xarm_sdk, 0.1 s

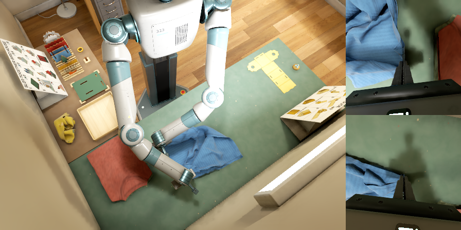R 700 -170 42, 0 0 -100, 19 -98 0, 3. L 476 -213 43, 0 0 -100, 19 -98 0, 3. Base. Camera 784 -276 1452, -32 14 -94, 38 92 1
right.set_servo_cartesian([700.4, -169.8, 41.6, 180.0, 0.1, 10.7])
right.set_gripper_position(21)
left.set_servo_cartesian([476.4, -213.1, 42.8, -179.8, 0.2, 10.9])
left.set_gripper_position(17)
base.move(0.0, 0.0, 0.0)

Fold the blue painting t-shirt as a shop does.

right.set_servo_cartesian([700.5, -170.1, 37.6, 180.0, 0.0, 10.9])
right.set_gripper_position(10)
left.set_servo_cartesian([476.2, -213.3, 42.9, -179.8, 0.2, 11.0])
left.set_gripper_position(13)
base.move(0.0, 0.1, 0.0)
